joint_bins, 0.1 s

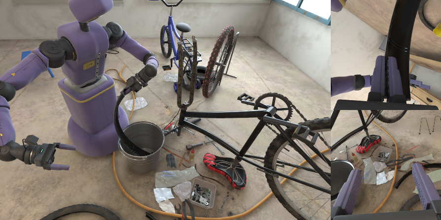R joints 76 81 -84 64 10 58 -117, 473 -370 590, 72 64 -26, 67 -75 0, 68. L joints 65 35 -48 107 -75 86 -37, 340 5 584, -44 -67 -59, 89 -26 -37, 3. Torso joints 6. Camera 941 -456 1158, -43 59 -68, 79 61 3

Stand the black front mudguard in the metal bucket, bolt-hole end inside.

128 128 128 128 128 128 128 254 127 128 128 128 127 128 127 2 128
